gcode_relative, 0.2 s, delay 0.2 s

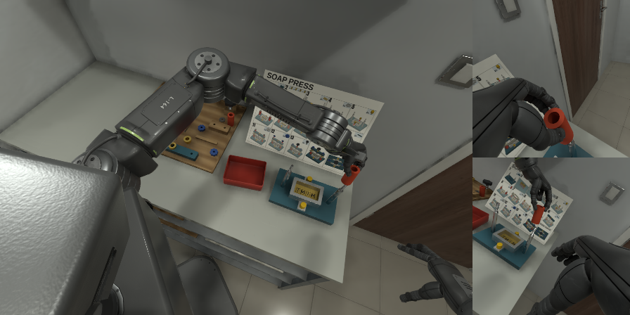R 543 -189 250, -10 26 -96, 72 68 12, 81, tips 13 -10 103, 18 89 104, 3 90 105, -11 90 102, -24 88 86. L 636 49 239, 7 -44 -89, -99 -16 0, 22, tips 12 -23 104, 20 -58 105, 5 -58 105, -9 -36 47, -18 -35 43. Base. Camera 187 -57 753, 29 47 -83, 88 -47 4

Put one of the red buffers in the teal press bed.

T2 G91 G1 X0.1 Y0.4 Z-0.5 A0.0 B0.1 C0.2 S7.7
